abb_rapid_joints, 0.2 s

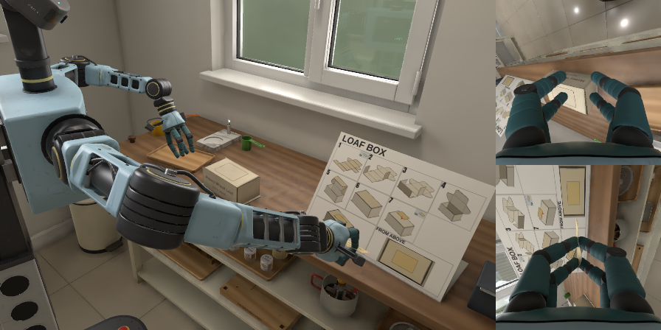R joints -4 101 -27 97 -28 6 -57, 541 -501 139, 81 11 -57, -57 -8 -82, 0, tips 19 -5 130, 19 4 130, -19 4 130, -19 -5 130. L joints 81 62 -90 117 97 -57 -40, 442 122 143, 10 -50 -86, 3 87 -50, 34, tips 18 25 131, 19 -25 131, -19 -25 132, -19 26 131. Torso joints 686. Base. Camera -47 -911 718, 52 71 -48, 81 -58 2
T_ROB_R: MoveAbsJ [-4.1,100.8,-26.7,96.8,-27.6,5.9,-57.1], vmax, fine, tool0;
T_ROB_R: g_MoveTo 0.0;
T_ROB_R: Set_thumb [18.5,-5.0,129.6];
T_ROB_R: Set_index [18.6,4.4,129.6];
T_ROB_R: Set_middle [-18.6,4.3,129.6];
T_ROB_R: Set_ring [-18.6,-5.2,130.3];
T_ROB_L: MoveAbsJ [81.2,62.3,-89.6,117.2,96.7,-57.4,-39.7], vmax, fine, tool0;
T_ROB_L: g_MoveTo 33.9;
T_ROB_L: Set_thumb [18.1,25.1,131.3];
T_ROB_L: Set_index [18.6,-25.0,131.3];
T_ROB_L: Set_middle [-18.6,-24.9,131.5];
T_ROB_L: Set_ring [-18.6,26.2,131.3];
Set_torso [686.4];
Set_base [0.0,0.0,0.0];

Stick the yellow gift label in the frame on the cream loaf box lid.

T_ROB_R: MoveAbsJ [-14.3,106.7,-19.6,103.6,-26.2,-1.3,-52.7], vmax, fine, tool0;
T_ROB_R: g_MoveTo 0.3;
T_ROB_R: Set_thumb [18.5,22.0,111.6];
T_ROB_R: Set_index [18.6,-32.6,98.6];
T_ROB_R: Set_middle [-18.6,-31.4,98.0];
T_ROB_R: Set_ring [-18.6,34.7,94.3];
T_ROB_L: MoveAbsJ [81.2,55.5,-89.1,109.3,97.6,-58.2,-39.6], vmax, fine, tool0;
T_ROB_L: g_MoveTo 23.2;
T_ROB_L: Set_thumb [18.1,19.1,131.3];
T_ROB_L: Set_index [18.6,-20.0,131.3];
T_ROB_L: Set_middle [-18.6,-18.9,131.5];
T_ROB_L: Set_ring [-18.6,15.2,131.3];
Set_base [-0.1,0.0,0.0];
